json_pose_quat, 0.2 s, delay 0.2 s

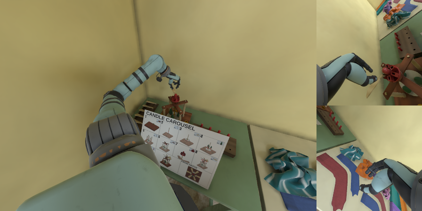R 483 -417 333, 9 -3 -100, 80 59 5, 32, tips 13 17 104, 20 61 105, 6 62 105. L 412 533 305, 11 7 -99, -92 39 -7, 5, tips 13 -27 104, 13 -52 105, 5 -36 62. Base. Head 61 41. Camera 54 74 677, 34 66 -67, 87 -48 -4
{"right": {"position": [0.483, -0.417, 0.333], "rotation": [0.045, 0.451, 0.891, 0.008], "gripper": 0.032, "thumb": [0.013, 0.017, 0.104], "index": [0.020, 0.061, 0.105], "middle": [0.006, 0.062, 0.105]}, "left": {"position": [0.412, 0.533, 0.305], "rotation": [0.067, -0.553, 0.830, 0.000], "gripper": 0.005, "thumb": [0.013, -0.027, 0.104], "index": [0.013, -0.052, 0.105], "middle": [0.005, -0.036, 0.062]}, "base": [0.000, 0.000, 0.000], "head": [1.066, 0.718]}

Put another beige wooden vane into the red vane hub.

{"right": {"position": [0.482, -0.417, 0.334]}, "left": {"position": [0.358, 0.573, 0.282], "rotation": [0.035, -0.650, 0.759, -0.006], "gripper": 0.006, "index": [0.014, -0.051, 0.105]}}
